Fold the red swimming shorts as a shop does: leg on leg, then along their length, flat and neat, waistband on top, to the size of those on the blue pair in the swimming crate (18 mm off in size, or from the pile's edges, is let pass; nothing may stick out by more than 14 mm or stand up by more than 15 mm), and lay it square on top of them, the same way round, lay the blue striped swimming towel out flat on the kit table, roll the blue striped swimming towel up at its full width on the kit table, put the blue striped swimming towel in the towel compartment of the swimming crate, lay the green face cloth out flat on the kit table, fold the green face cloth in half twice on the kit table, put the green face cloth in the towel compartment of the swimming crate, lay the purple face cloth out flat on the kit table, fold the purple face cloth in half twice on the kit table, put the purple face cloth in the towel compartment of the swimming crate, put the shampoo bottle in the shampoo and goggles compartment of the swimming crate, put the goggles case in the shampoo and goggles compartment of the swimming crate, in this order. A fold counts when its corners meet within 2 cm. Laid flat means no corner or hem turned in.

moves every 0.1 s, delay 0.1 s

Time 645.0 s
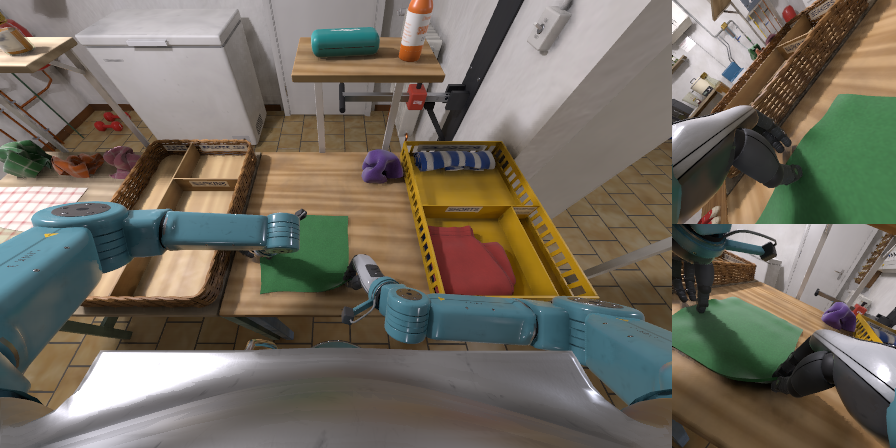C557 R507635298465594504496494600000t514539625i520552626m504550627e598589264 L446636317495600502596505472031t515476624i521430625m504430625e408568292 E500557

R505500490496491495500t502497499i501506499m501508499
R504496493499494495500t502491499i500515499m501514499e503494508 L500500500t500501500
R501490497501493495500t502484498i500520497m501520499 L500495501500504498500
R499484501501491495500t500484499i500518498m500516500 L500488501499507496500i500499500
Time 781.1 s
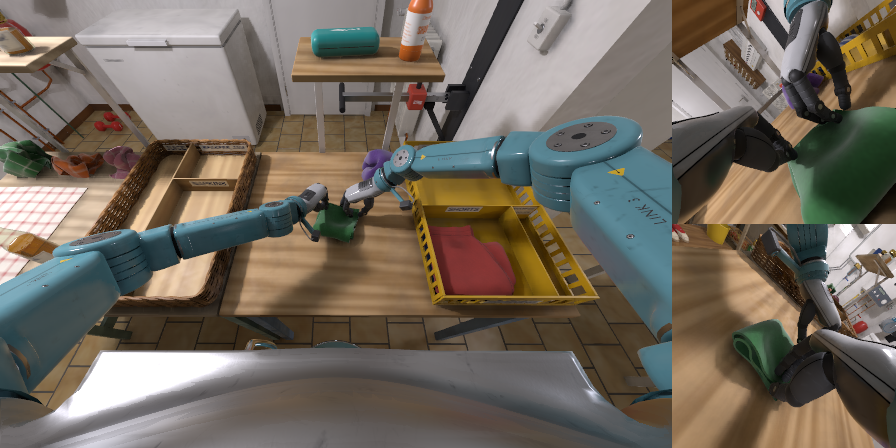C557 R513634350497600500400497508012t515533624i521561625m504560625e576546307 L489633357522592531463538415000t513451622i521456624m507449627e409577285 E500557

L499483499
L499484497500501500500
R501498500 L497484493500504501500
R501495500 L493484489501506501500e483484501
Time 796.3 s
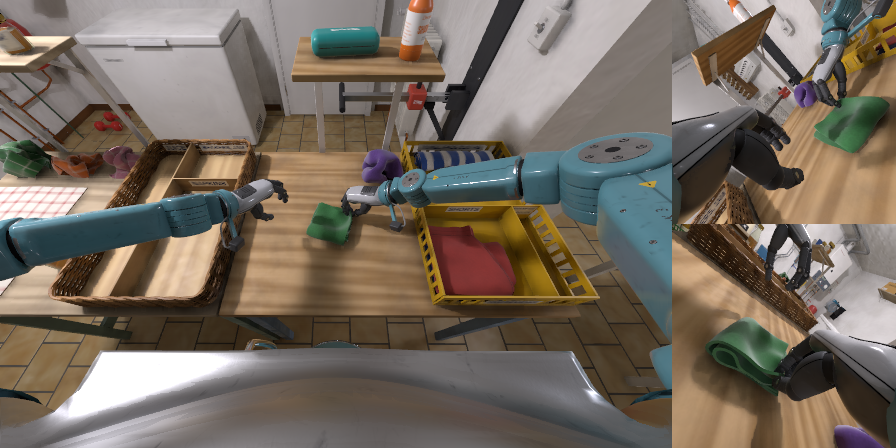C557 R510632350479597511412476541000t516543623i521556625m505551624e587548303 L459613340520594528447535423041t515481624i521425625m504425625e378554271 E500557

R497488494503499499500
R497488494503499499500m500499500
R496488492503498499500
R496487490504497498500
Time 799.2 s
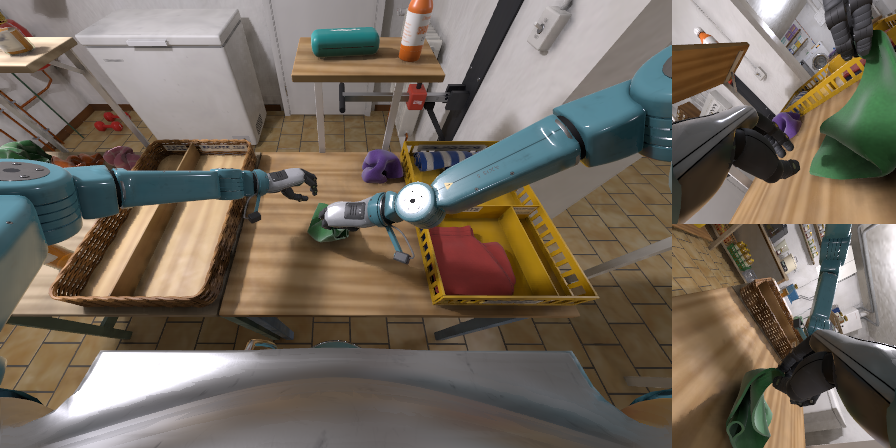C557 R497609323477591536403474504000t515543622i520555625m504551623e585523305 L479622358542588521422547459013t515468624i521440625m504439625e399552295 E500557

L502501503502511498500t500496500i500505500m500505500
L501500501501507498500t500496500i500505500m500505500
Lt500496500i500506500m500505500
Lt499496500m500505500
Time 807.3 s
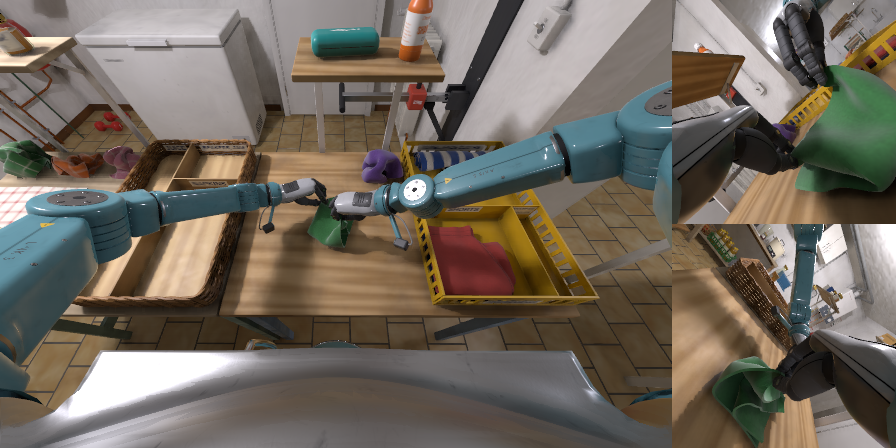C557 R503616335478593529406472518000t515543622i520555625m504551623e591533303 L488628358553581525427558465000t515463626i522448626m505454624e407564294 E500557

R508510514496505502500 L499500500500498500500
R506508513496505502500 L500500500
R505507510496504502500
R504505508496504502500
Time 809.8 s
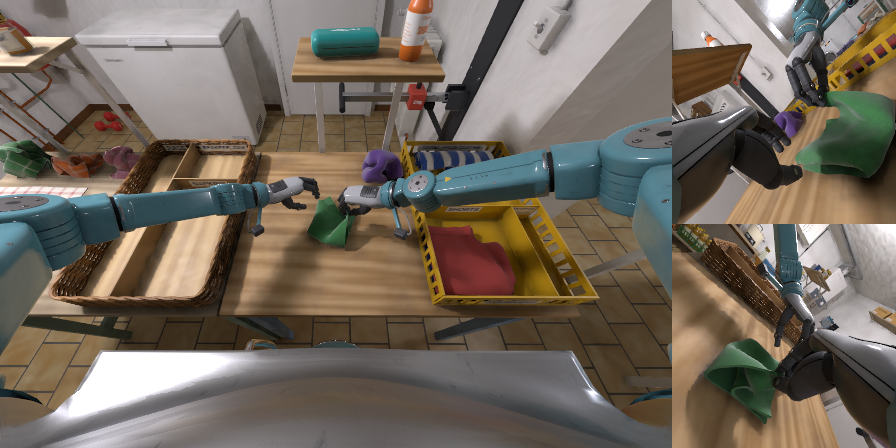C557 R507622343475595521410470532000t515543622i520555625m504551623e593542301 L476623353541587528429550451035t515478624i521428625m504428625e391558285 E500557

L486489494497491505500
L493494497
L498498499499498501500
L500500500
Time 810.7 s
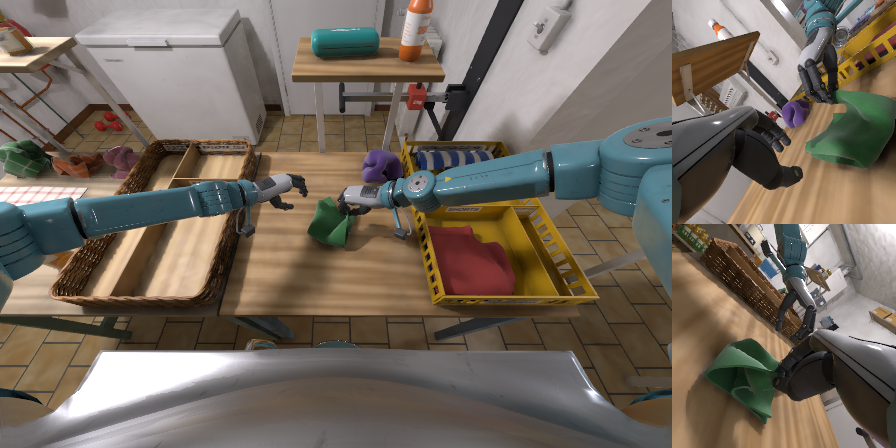C557 R507622343475595521410470532000t515543622i520555625m504551623e593542301 L470619351533590529432544442035t515479624i521428625m504428625e387557282 E500557

R506504510499498504500
R506504509499498504500
R505504509499499504500
R503505509499499504500
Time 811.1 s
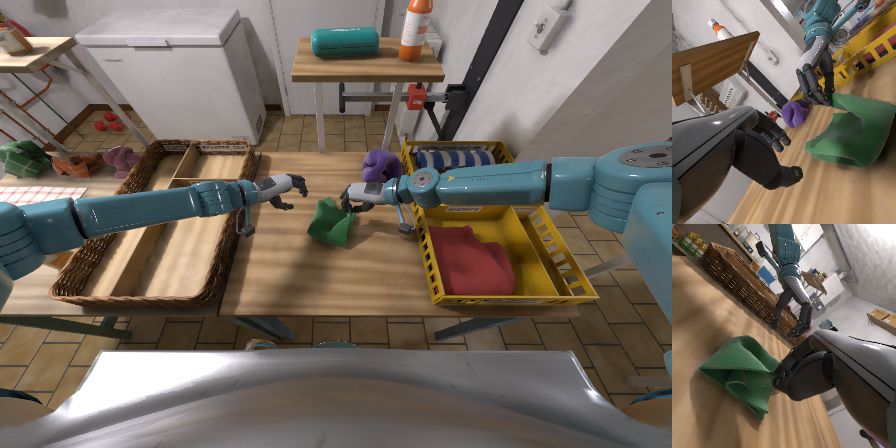C557 R509624347469593518411465530000t515543622i520555625m504551623e596551298 L470619351533590529432544442035t515479624i521428625m504428625e387557282 E500557

R501506509499499503500
R500506509499499503500
R500507509500499503500
R500507509500499503500
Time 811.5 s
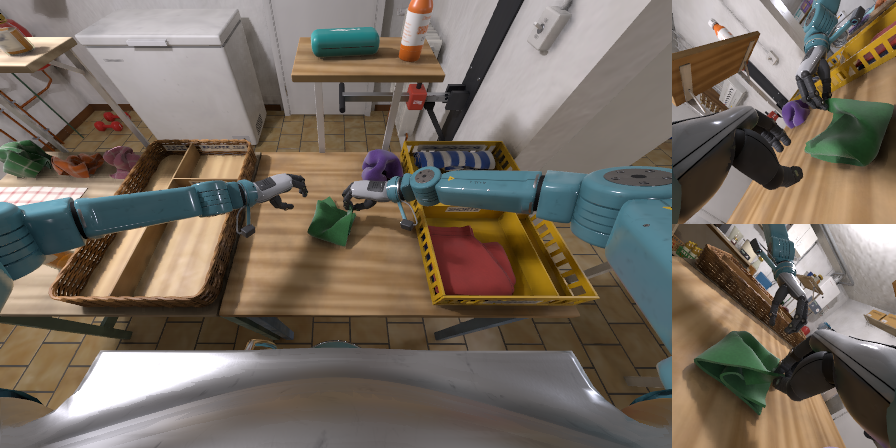C557 R509626350465592516412462529000t515543622i520555625m504551623e595556297 L470619351533590529432544442035t515479624i521428625m504428625e387557282 E500557

R500507509499499503500e492517497
R500506508499499503500
R500506506499499503500
R500503504499499503500
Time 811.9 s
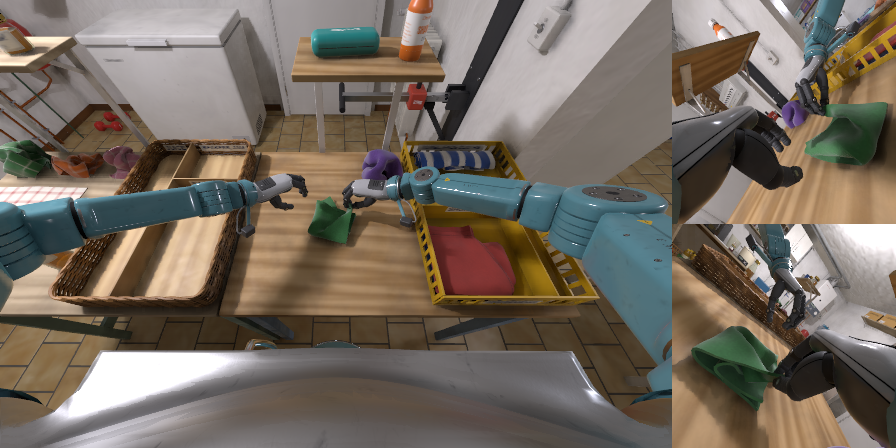C557 R509628354461591514414458528000t515543622i520555625m504551623e592562295 L470619351533590529432544442035t515479624i521428625m504428625e387557282 E500557

R500502502
hold
hold
hold
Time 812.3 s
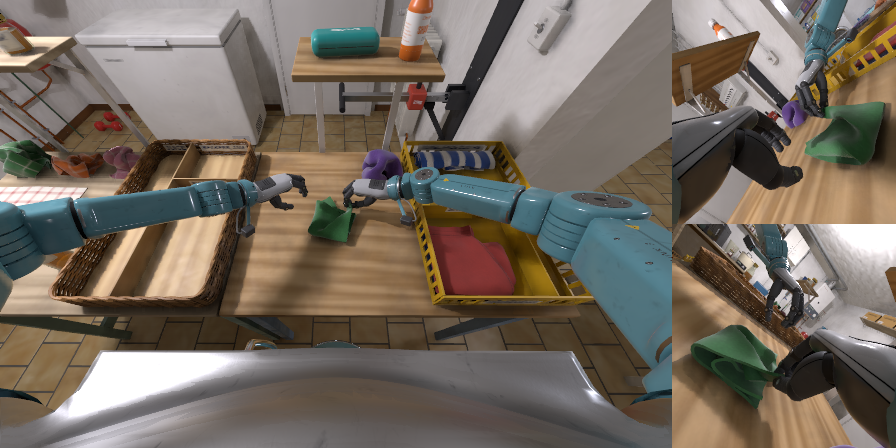C557 R509629355458590513415456528000t515543622i520555625m504551623e590565295 L470619351533590529432544442035t515479624i521428625m504428625e387557282 E500557

R499491496500502499500t502516493i500487494m500497498
R498482492500504498500t503519492i499485494m500496498
R498478490499506497500t503519491
R498479490499506498500
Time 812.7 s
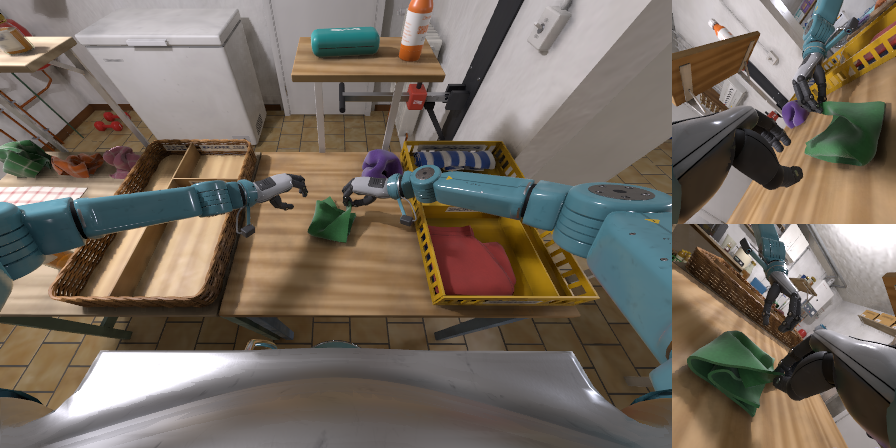C557 R509625353461591515415458531000t515545622i520555625m504550623e593561295 L470619351533590529432544442035t515479624i521428625m504428625e387557282 E500557

R498478490499506498500t503519491i500484493m500496498
R499478490499505498500
R499478491498505498500 L500499497500498499500
R499479491498506498500 L498498493501496499500t500501500i500499500m500499500
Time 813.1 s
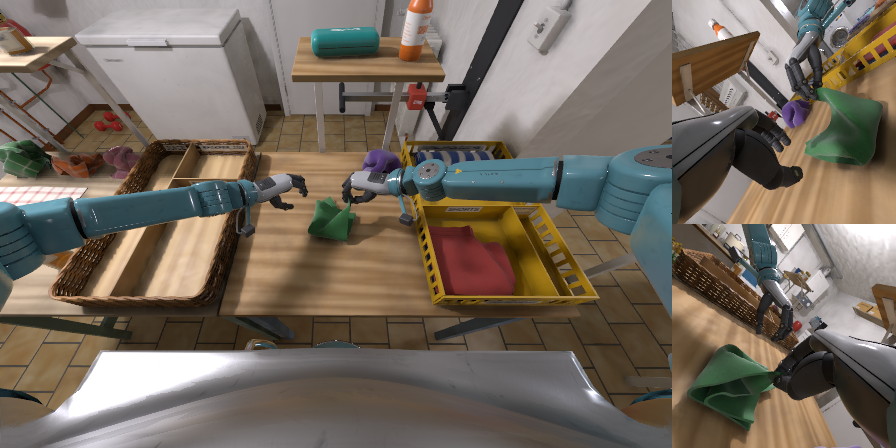C557 R508615349465592517417461539000t515545622i521555625m504549622e597547298 L470619351533590529432544442035t515479624i521428625m504428625e387557282 E500557

R500478491498508500500 L496497488501496499500
R501477491497510502500 L494495484501496499500
R502476490497510502500 L493493480501496499500
R502475490497510502500 L492492476501495499500i500499500m500499500
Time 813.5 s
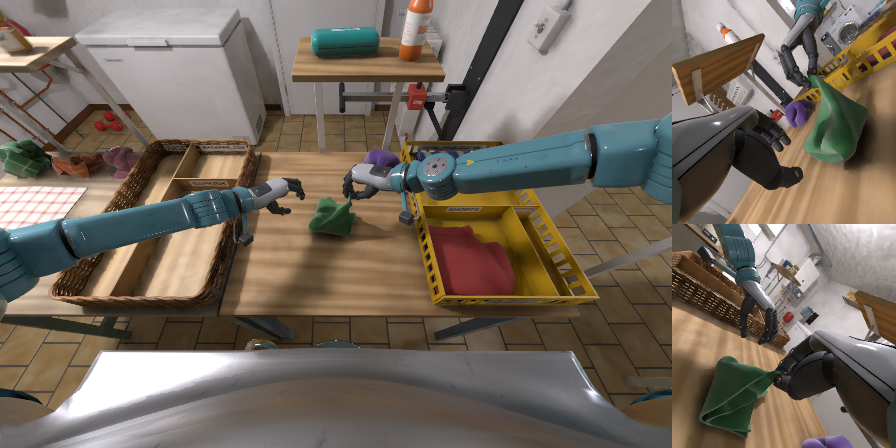C557 R508606345466592518423462551000t515545622i521555625m504549622e599534299 L469617346533589532436546438037t515479624i521427625m504427625e384562275 E500557

R503474490497511502500 L491491473501495499500
R504473489497511503500e503470495 L490490471501496499500t500501500
R504472489497511503500e502471494 L490490471501496499500
R504472490497511502500 L490491471501496499500i500499500m500499500
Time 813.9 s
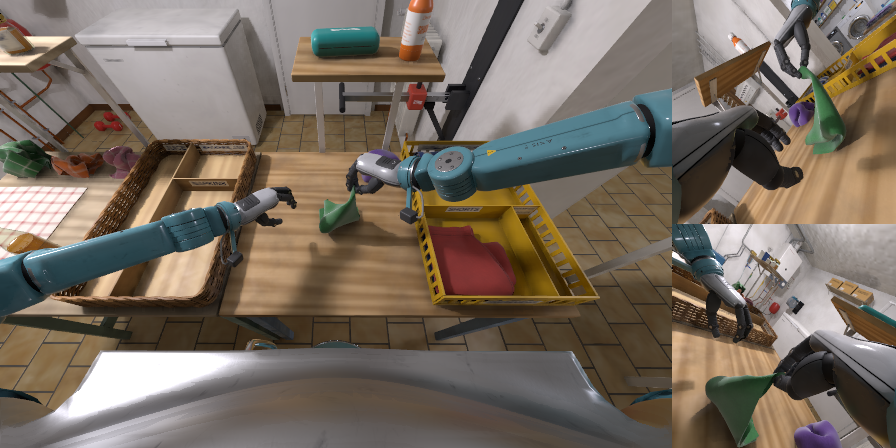C557 R510595340466592520433461564000t515545622i521555625m504549622e600522297 L465613334532588535441547435038t515480624i521426625m504426625e378565263 E500557

R504473490496511502500 L491491472501496499500
R504475490496510503500e508484490 L492492474500495499500t500501500
R505476491497510503500e511491489 L493492478501495500500
R505477492497511502500e508493491 L494494481501496500500t500501500
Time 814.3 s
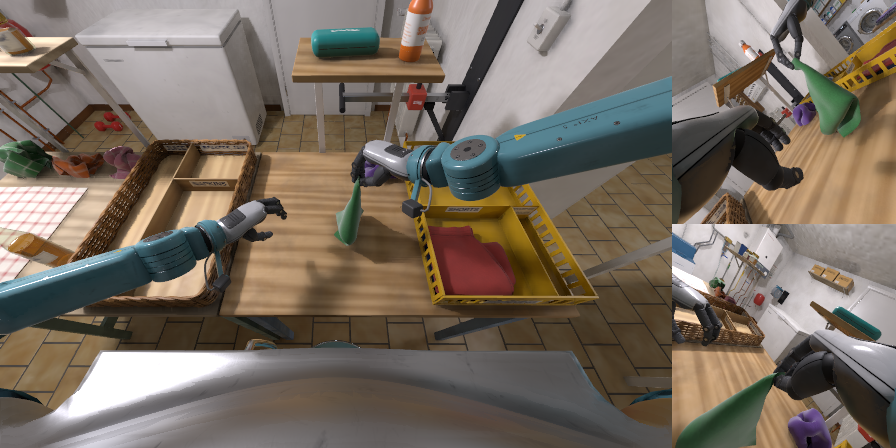C557 R512583336465592520446463576000t515545622i521555625m504549622e602512294 L461609323530587538446549431040t515480624i521425625m504425625e373564251 E500557

R504478492497511502500e506496493 L496495487501496499500
R503481493497511502500e508498494 L497498491500496499500
R503485494497510503500e502497496
R503488496497511503500 L500500499500499500500
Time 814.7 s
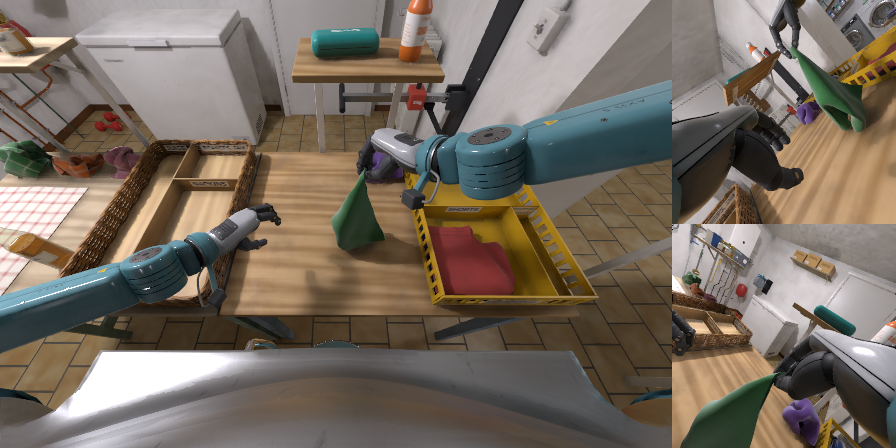C557 R514575333466591522460465585000t514545622i521555625m504549622e606510291 L459608318529587541451550429040t515481624i521425625m504425625e372563245 E500557

R502491497497511503500 L500500500
R501494498497510502500
R500497499498506501500
hold
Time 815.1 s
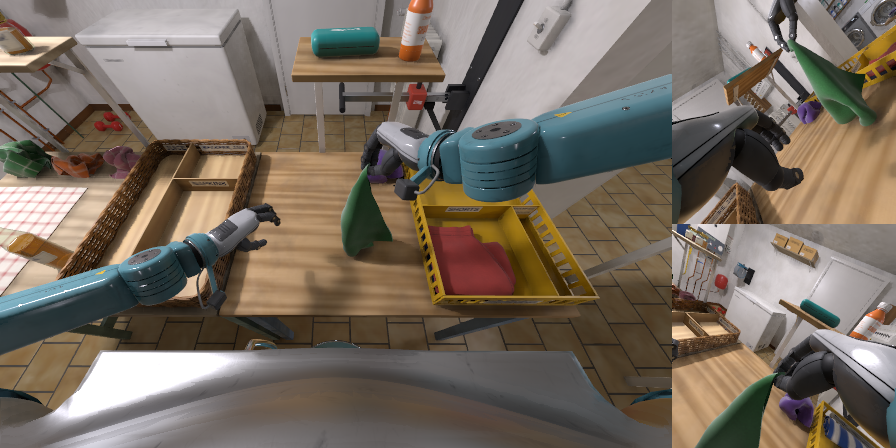C557 R515571332466591523475467591000t514545622i521555625m504549622e605508290 L459607318528587541451550429040t515481624i521425625m504425625e371563245 E500557

L500500500
hold
hold
hold
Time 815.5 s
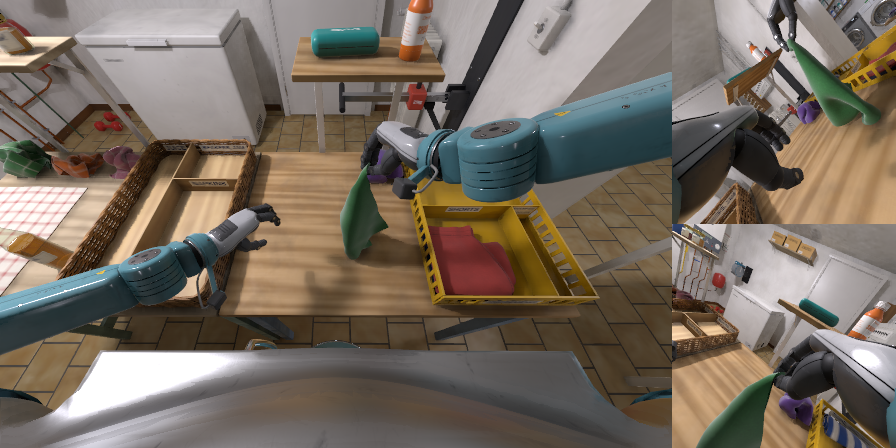C557 R514571332466591523475467591000t514545622i521555625m504549622e605508290 L459607318529587541451550429040t515481624i521425625m504425625e371563245 E500557

hold
hold
hold
hold
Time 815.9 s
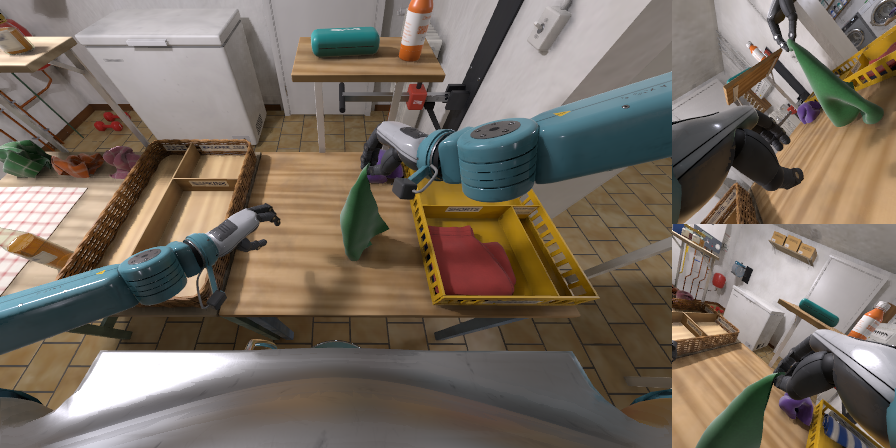C557 R514571332466591523475467591000t514545622i521555625m504549622e605508290 L459607318528587541451550429040t515481624i521425625m504425625e371563245 E500557

hold
hold
hold
hold
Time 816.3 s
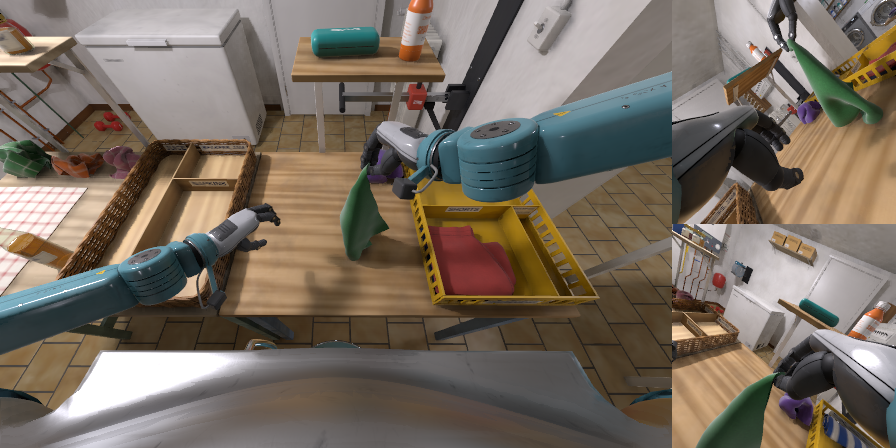C557 R514571332466591523475467591000t514545622i521555625m504549622e605508290 L459607318528587541451550429040t515481624i521425625m504425625e371563245 E500557

hold
hold
hold
hold
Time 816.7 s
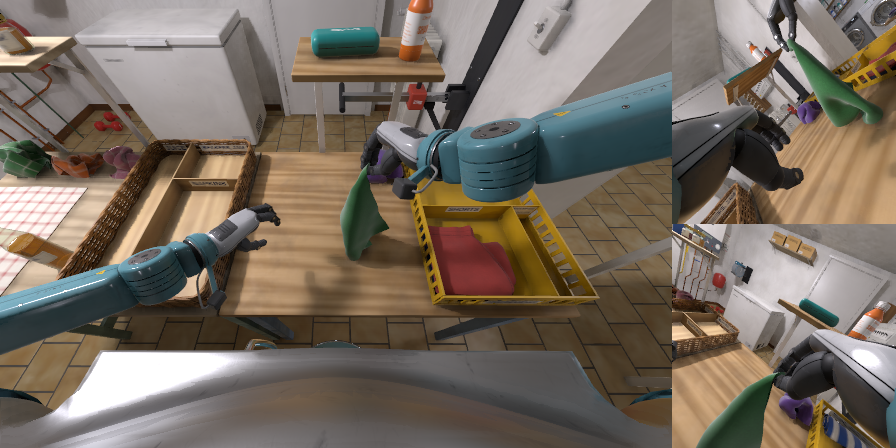C557 R514571332466591523475467591000t514545622i521555625m504549622e605508290 L459607318528587541451550429040t515481624i521425625m504425625e371563245 E500557

hold
hold
hold
hold
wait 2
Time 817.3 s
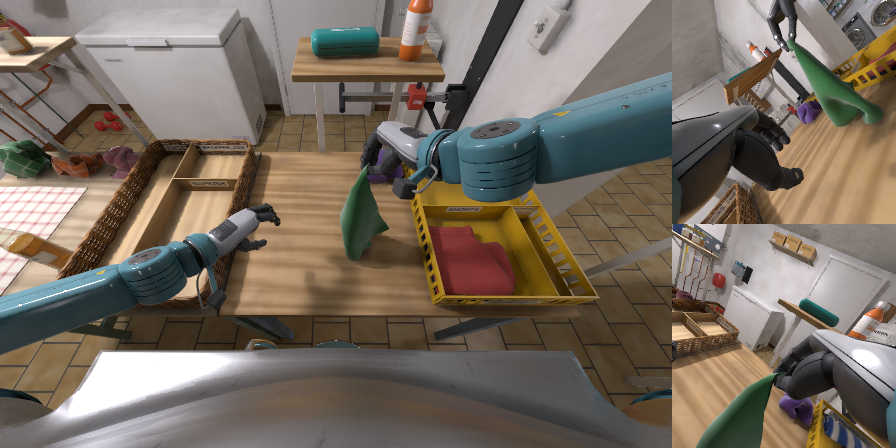C557 R514571332466591523475467591000t514545622i521555625m504549622e605508290 L459607318528587541451550429040t515481624i521425625m504425625e371563245 E500557

hold
hold
R502490502500498499500 L497500501
R503480504500494497500 L494500503499500501500
R504475505499493496500 L492500503
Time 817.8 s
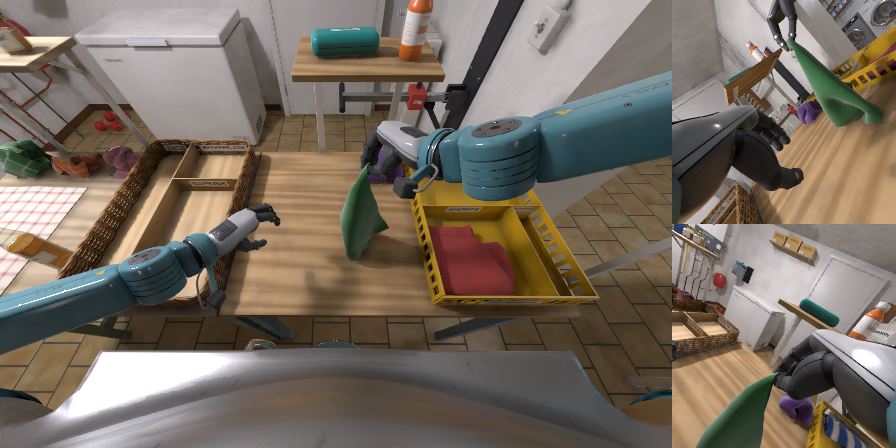C557 R515570332466591523474468591000t514545622i521555625m504549622e605507289 L459607318529587541451550429040t515481624i521425625m504425625e371563245 E500557

R504477506499493496500 L493499503499500501500
R504480507499492497500 L493500503
R504483507499492497500e502486489 L493500503499500501500
R505487507499492496500e501490492 L493500503498500501500
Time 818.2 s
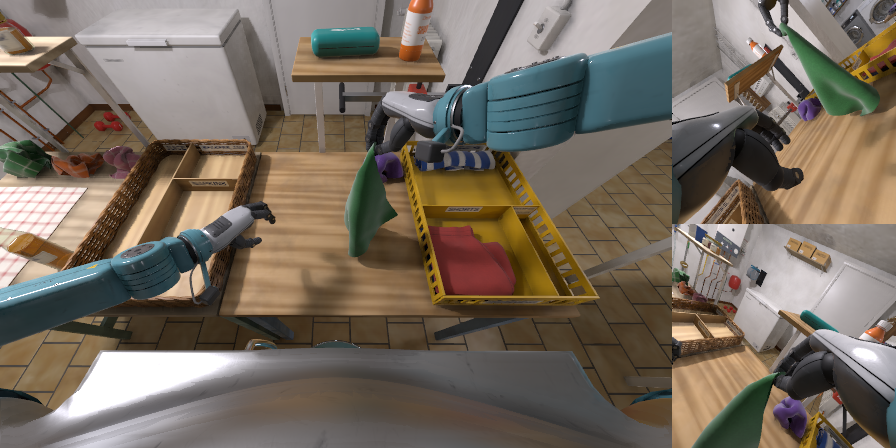C557 R516560334469593518462470588000t514545622i521555625m504549622e606498283 L456607319527588540450548428040t515481624i521425625m504425625e370560245 E500557

R505491508499492496500e500492494 L492500503
R506494510500492497500e501495495 L492500504499500501500
R507497511500491497500e501498497 L493500504499500501500
R508499512500490497500e501500499 L493500503499500501500
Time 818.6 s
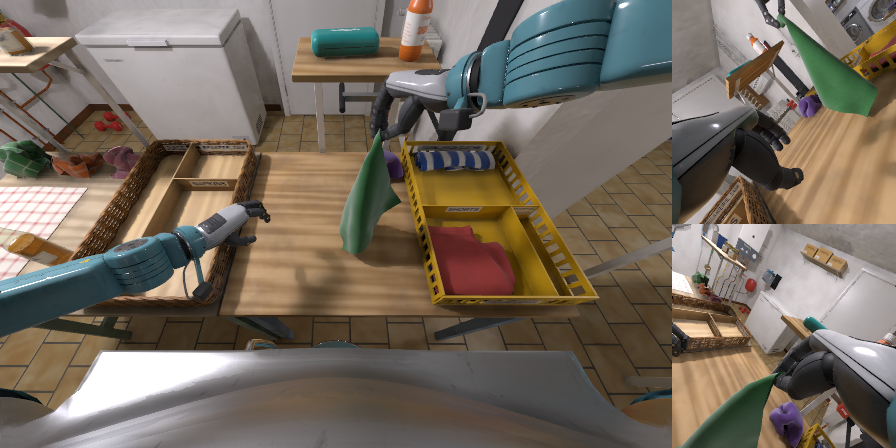C557 R519556338472595514451473583000t514545622i521555625m504549622e607495281 L452608320526589538450546427040t515481624i521425625m504425625e369557245 E500557

R509499514500489498500e501503501 L493500503499500501500
R510499516500489498500e504509503 L493500503
R510499516501490497500 L493500503499500501500
R510499516501490497500 L492500503498500501500
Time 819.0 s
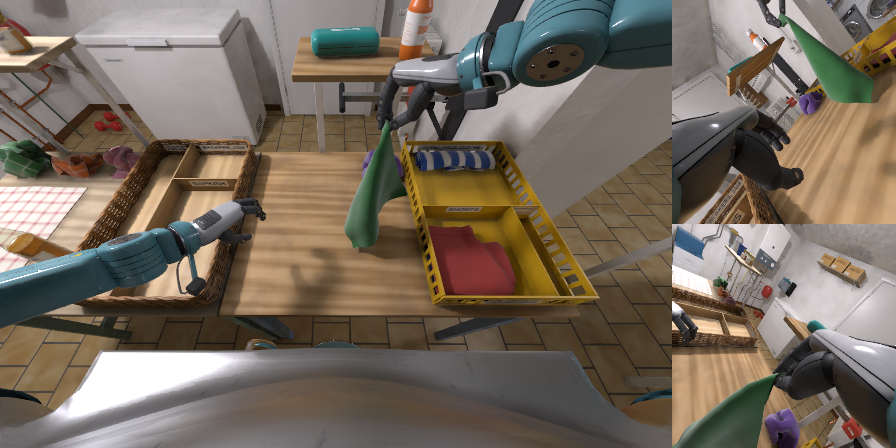C557 R522556343473596509438475574000t514545622i521555625m504549622e608496281 L449607322525589537449545426040t515481624i521425625m504425625e368555245 E500557

R509499515500489498500 L493499503
R509500513500489498500 L496499502
R507500511501489497500
R505500508501489497500
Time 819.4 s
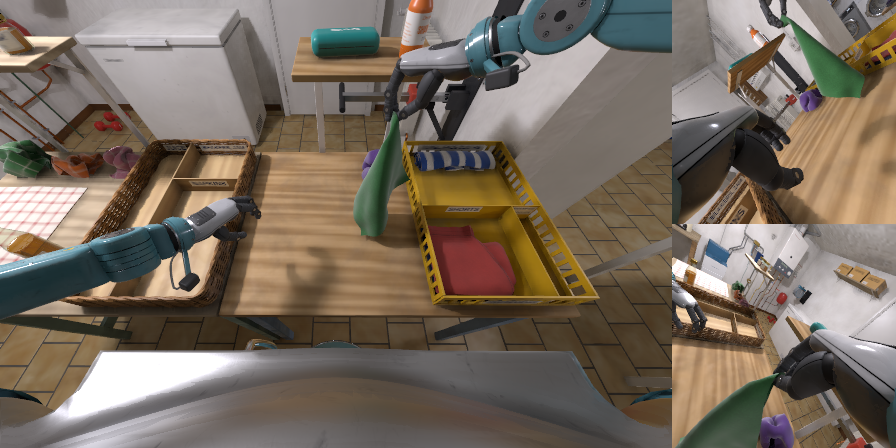C557 R527555350476597506425478562000t514545622i521555625m504549622e610507285 L447607323524590535449543426040t515481624i521425625m504425625e367552245 E500557

R503500505500490498500
R501500502500494499500
hold
hold
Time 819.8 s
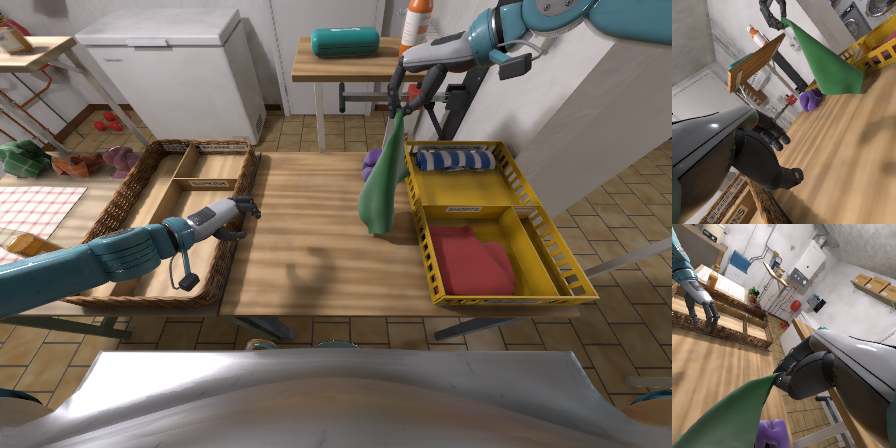C557 R528555352478597503418479553000t514546622i521555625m504549622e609511287 L446607323524590535449543426040t515481624i521425625m504425625e367552245 E500557

hold
hold
hold
hold
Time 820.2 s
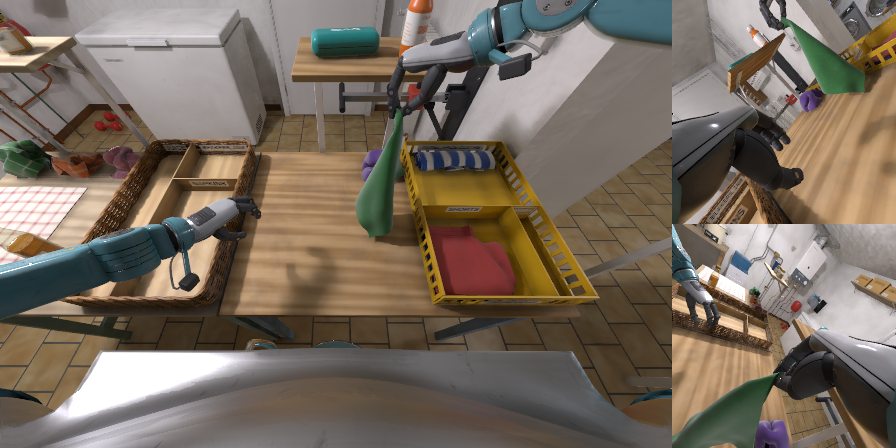C557 R528555352478597504418479553000t514546622i521555625m504549622e609510288 L447607323524590535449543426040t515481624i521425625m504425625e367552245 E500557

hold
hold
hold
hold
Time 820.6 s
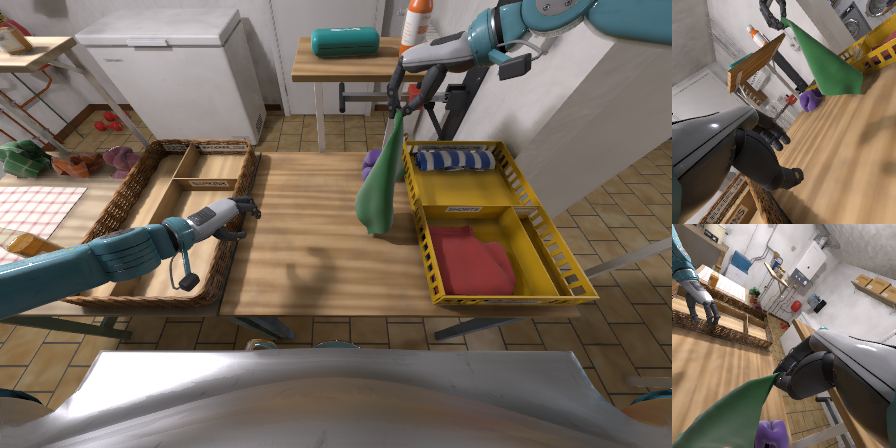C557 R528555352478597504418479553000t514546622i521555625m504549623e609510288 L447607323524590535449543426040t515481624i521425625m504425625e367552245 E500557

R500500500500499500500
hold
hold
hold
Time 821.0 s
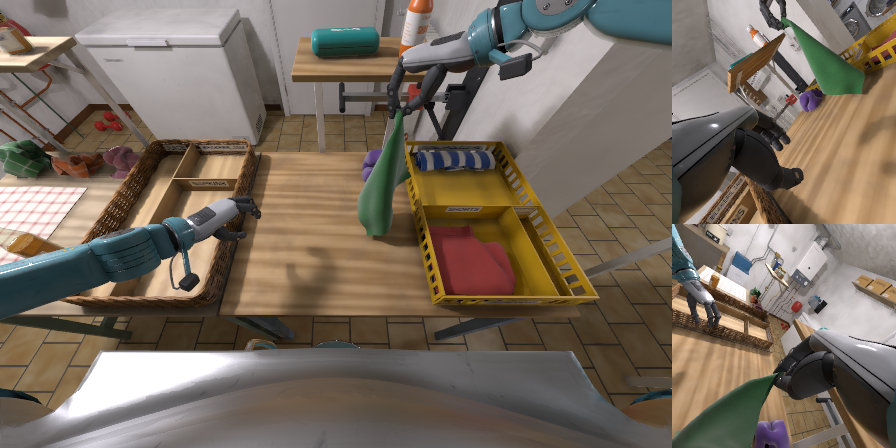C557 R528555352478597503418479553000t514546622i521555625m504549622e609511288 L447607323524590535449543426040t515481624i521425625m504425625e367552245 E500557

hold
hold
hold
hold
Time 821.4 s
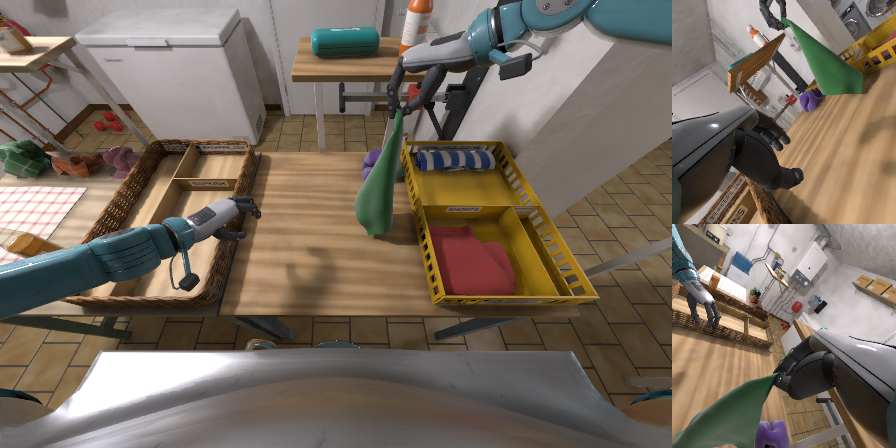C557 R528555352478597503418479553000t514546622i521555625m504549622e609511288 L447607323524590535449543426040t515481624i521425625m504425625e367552245 E500557

hold
hold
hold
hold
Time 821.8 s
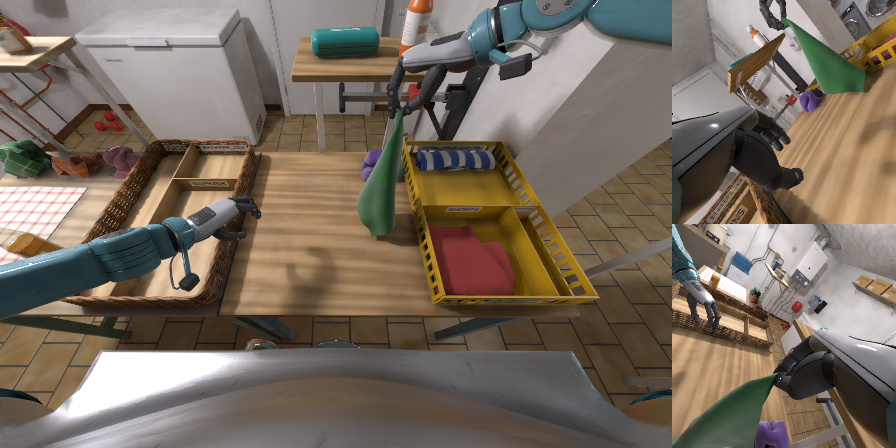C557 R528555352478597503418479553000t514546622i521555625m504549623e609511288 L447607323524590535449543426040t515481624i521425625m504425625e367552245 E500557

hold
hold
hold
hold
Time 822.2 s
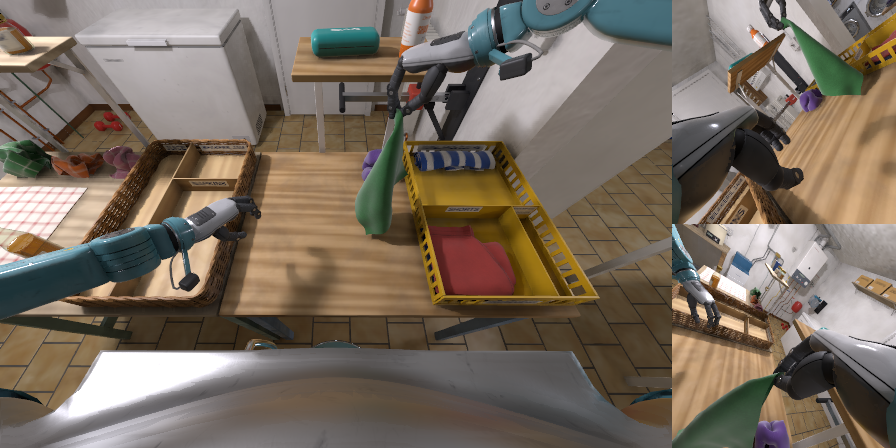C557 R528555352478597503418479553000t514546622i521555625m504549623e609511288 L447607323524590535449543426040t515481624i521425625m504425625e367552245 E500557

hold
hold
hold
hold
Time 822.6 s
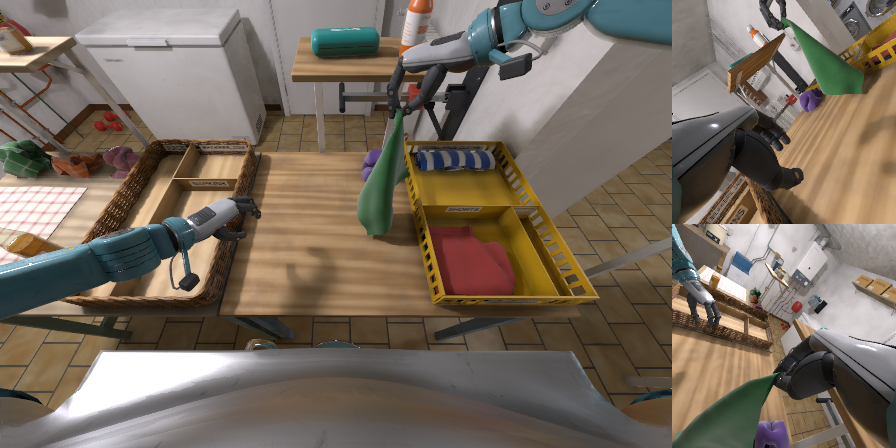C557 R528555352478597503418479553000t514546622i521555625m504549623e609511288 L447607323524590535449543426040t515481624i521425625m504425625e367552245 E500557

hold
hold
hold
hold
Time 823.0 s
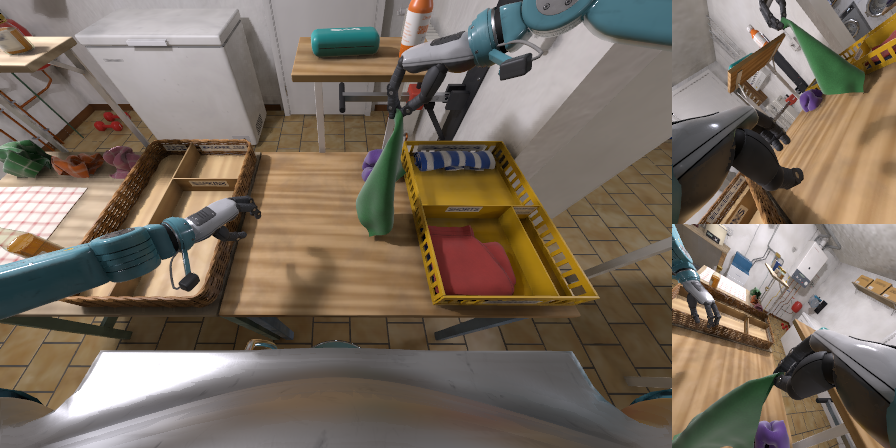C557 R528555352478597503418479553000t514546622i521555625m504549622e609511288 L447607323524590535449543426040t515481624i521425625m504425625e367552245 E500557

hold
hold
hold
hold
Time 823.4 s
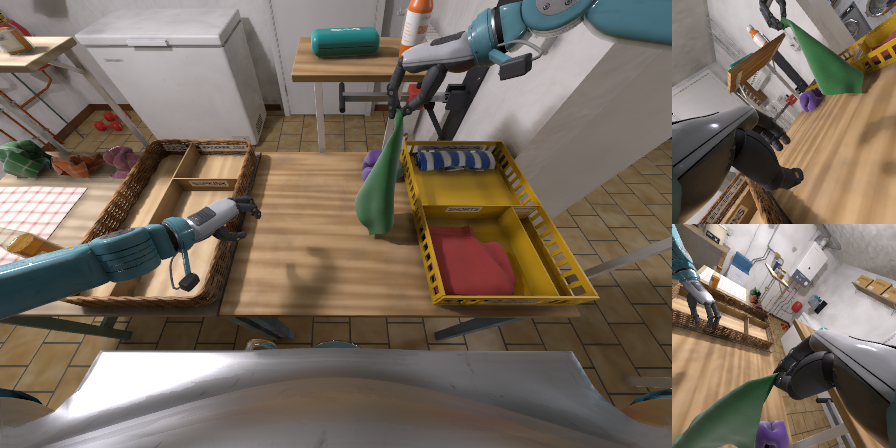C557 R528555352478597503418479553000t514546622i521555625m504549623e609511288 L447607323524590535449543426040t515481624i521425625m504425625e367552245 E500557

hold
hold
hold
hold
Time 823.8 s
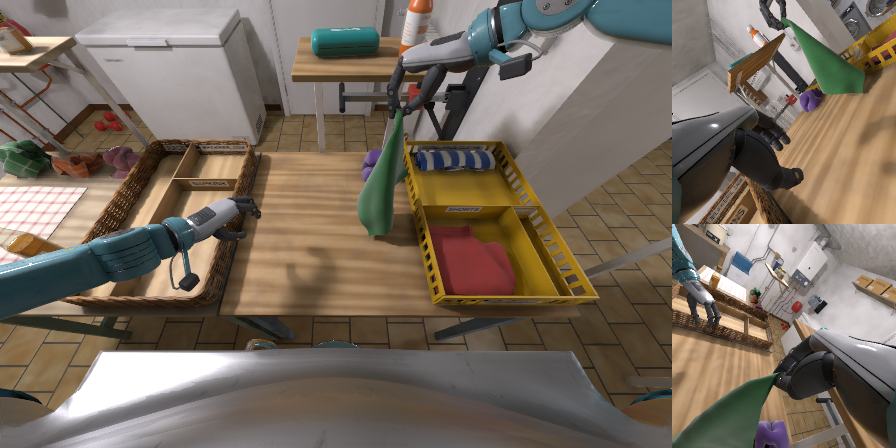C557 R528555352478597503418479553000t514546622i521555625m504549622e609511288 L447607323524590535449543426040t515481624i521425625m504425625e367552245 E500557

hold
hold
hold
hold
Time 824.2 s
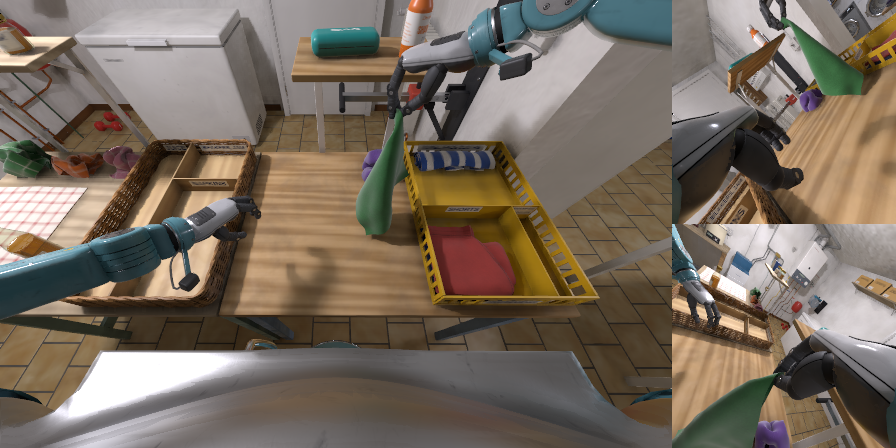C557 R528555352478597503418479553000t514546622i521555625m504549623e609511288 L447607323524590535449543426040t515481624i521425625m504425625e367552245 E500557

hold
hold
hold
hold
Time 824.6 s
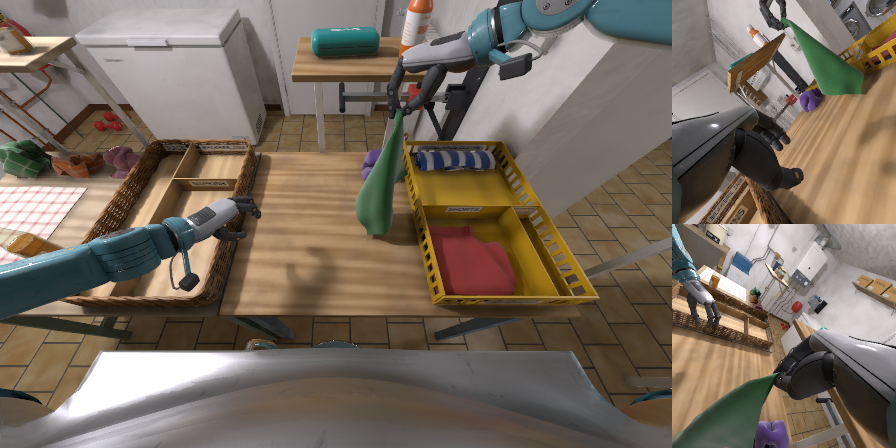C557 R528555352478597503418479553000t514546622i521555625m504549622e609511288 L447607323524590535449543426040t515481624i521425625m504425625e367552245 E500557

hold
hold
hold
hold
hold
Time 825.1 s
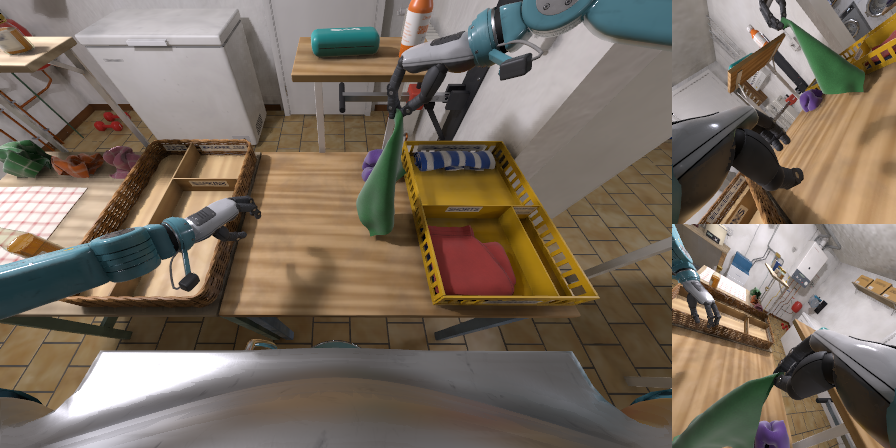C557 R528555352478597503418479553000t514546622i521555625m504549622e609511288 L447607323524590535449543426040t515481624i521425625m504425625e367552245 E500557

hold
hold
hold
hold
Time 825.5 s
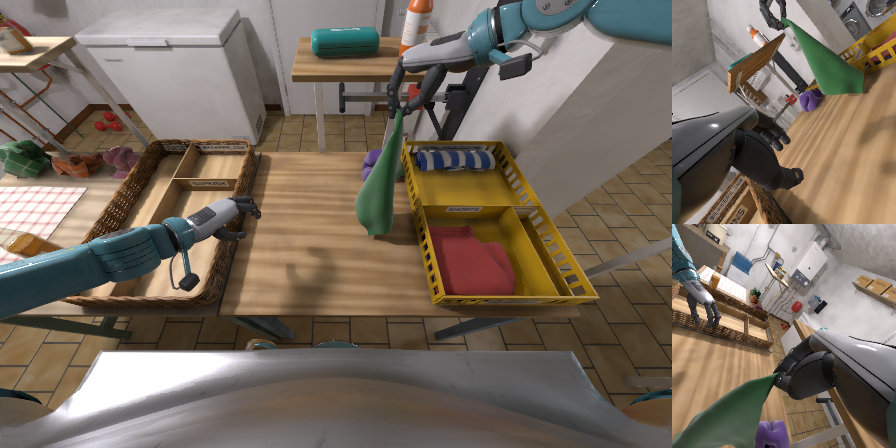C557 R528555352478597503418479553000t514546622i521555625m504549622e609511288 L447607323524590535449543426040t515481624i521425625m504425625e367552245 E500557

hold
hold
hold
hold
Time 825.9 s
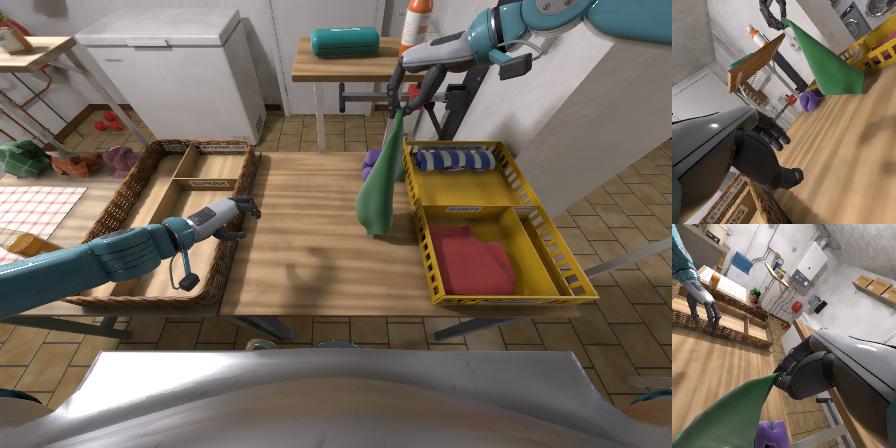C557 R528555352478597503418479553000t514546622i521555625m504549623e609511288 L447607323524590535449543426040t515481624i521425625m504425625e367552245 E500557

hold
hold
hold
hold
R492504493502499498500 L498498504499500501500
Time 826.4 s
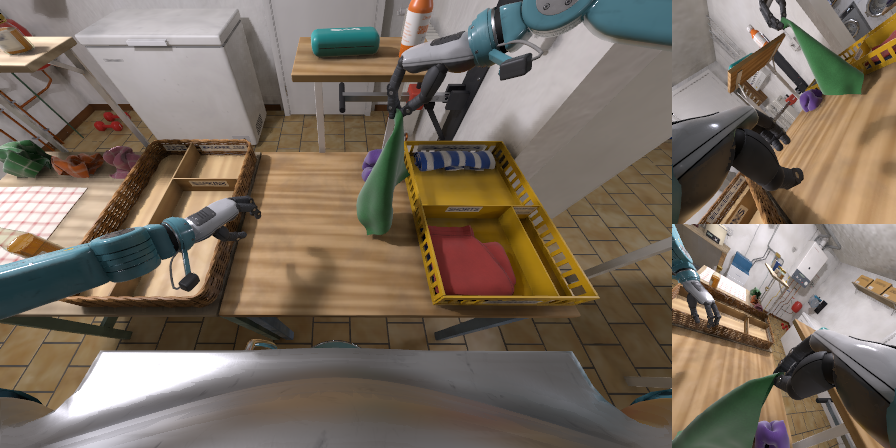C557 R528555352478597503418479553000t514546622i521555625m504549623e609511288 L447607323524590535449543426040t515481624i521425625m504425625e367552245 E500557

R483508485504498497500 L496496507
R478510481505498497500e493485500 L494496509499500501500
R479511482505498497500 L494496509
R479514481504498498500 L495495509499500501500
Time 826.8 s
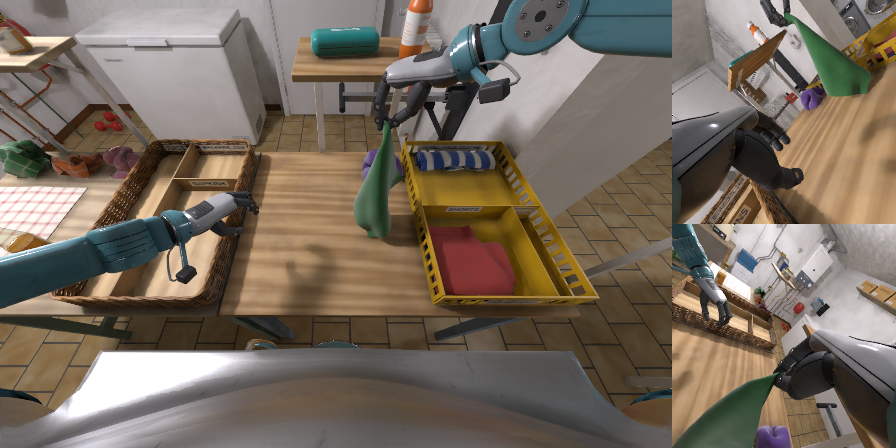C557 R521559346481598508416480550000t514546622i521555625m504549623e608507288 L445606326523591534448541425040t515481624i521425625m504425625e367551247 E500557

R479518481503497499500 L495495509498500501500
R478522481502497500500 L495495509
R478526480502497500500e487499510 L495495509499500500500
R477529478501497500500e490514514 L495496509499500501500
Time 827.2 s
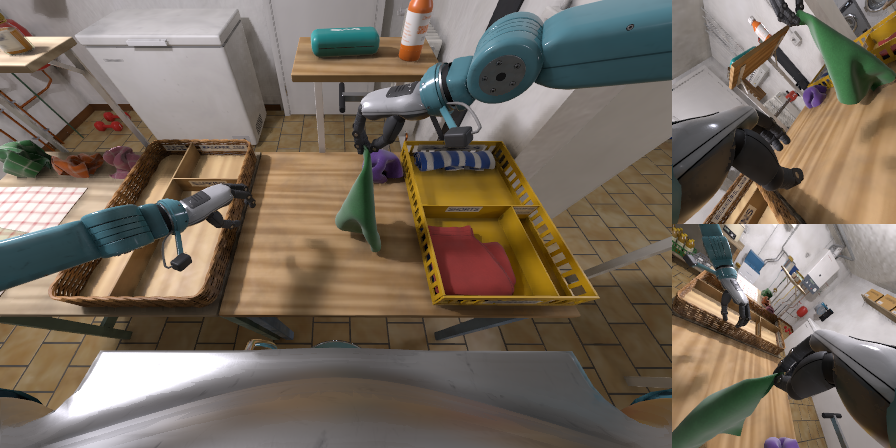C557 R512567338482598512413479545000t514546622i521555625m504549623e603502289 L443604329522592532448539424040t515481624i521425625m504425625e367549249 E500557

R476532478501497500500e493528517 L495496510499500501500
R476534478502497500500e493537518 L495496509499500501500
R476535479503497500500e491541517 L495495509499500501500
R476536479503497500500 L495495509498500501500
